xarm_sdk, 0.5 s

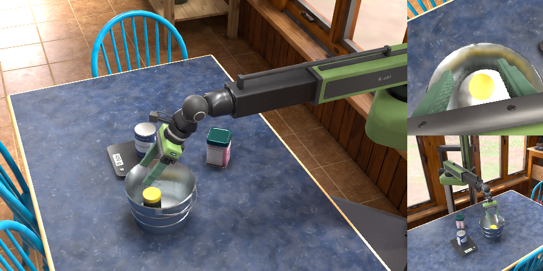R 691 611 945, 45 31 -84, 57 -82 0, 68. Camera 102 1611 2036, 30 -71 -64, -92 -40 3
arm.set_servo_cartesian([690.8, 611.1, 945.2, 179.9, -33.1, 34.9])
arm.set_gripper_position(528)

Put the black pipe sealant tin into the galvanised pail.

arm.set_servo_cartesian([647.7, 568.7, 944.7, 179.9, -33.2, 34.9])
arm.set_gripper_position(837)
